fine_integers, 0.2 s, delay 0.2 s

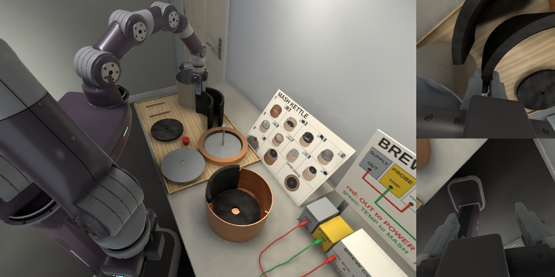R 323 -281 362, 0 0 -100, 0 -100 0, 94. L 298 630 155, 0 0 -100, -24 -97 0, 15. Base. Camera 453 -404 819, -7 71 -70, 99 10 0
32282,-28105,36221,31400,0,-32,9400,29838,63040,15527,31149,-3861,-20,1538,0,0,0

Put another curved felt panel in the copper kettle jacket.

32273,-28113,36221,31408,1,-21,9400,29885,62872,19736,31138,-3859,-4,943,-2,0,-3
